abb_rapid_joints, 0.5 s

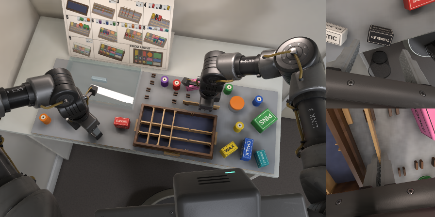R joints 86 10 -124 85 -55 -1 -90, 517 -120 33, 0 0 -100, 97 -25 0, 3. L joints 93 43 -119 115 -64 -9 -66, 442 303 113, 0 0 -100, -71 -70 0, 70. Torso joints 815. Base. Camera 103 57 1113, 35 -2 -93, -8 -100 -1
T_ROB_R: MoveAbsJ [85.6,9.6,-124.4,84.7,-54.6,-1.5,-89.5], vmax, fine, tool0;
T_ROB_R: g_MoveTo 3.2;
T_ROB_L: MoveAbsJ [93.2,43.0,-119.1,115.2,-64.3,-8.9,-65.8], vmax, fine, tool0;
T_ROB_L: g_MoveTo 70.1;
Set_torso [815.0];
Set_base [0.0,0.0,0.0];

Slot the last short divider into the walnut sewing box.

T_ROB_R: MoveAbsJ [89.1,10.9,-122.8,88.9,-57.0,-0.5,-87.4], vmax, fine, tool0;
T_ROB_R: g_MoveTo 0.4;
Set_base [-0.1,0.0,0.0];
